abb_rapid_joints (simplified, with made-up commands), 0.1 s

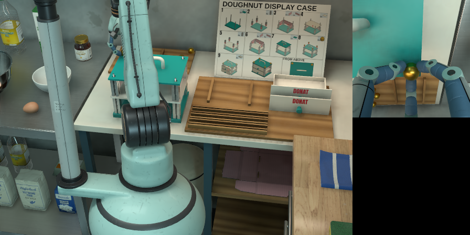R joints -22 23 90 -3 60 -35, 479 197 183, 0 1 -100, 53 85 1, 20, tips 0 -18 146, 15 9 146, -16 9 147. Torso joints 280. Base. Camera -1022 -283 1088, 77 15 -61, 17 -99 -3
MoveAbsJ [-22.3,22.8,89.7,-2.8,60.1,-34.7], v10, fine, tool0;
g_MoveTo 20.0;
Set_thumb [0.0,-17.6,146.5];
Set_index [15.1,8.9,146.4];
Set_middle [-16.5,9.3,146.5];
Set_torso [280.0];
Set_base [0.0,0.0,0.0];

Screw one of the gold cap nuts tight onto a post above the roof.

MoveAbsJ [-22.3,22.8,89.7,-2.8,60.1,-32.6], v10, fine, tool0;
g_MoveTo 5.3;
Set_thumb [0.0,-8.7,142.7];
Set_index [3.9,2.2,140.8];
Set_middle [-5.2,2.7,140.9];
Set_base [-0.2,0.0,0.0];
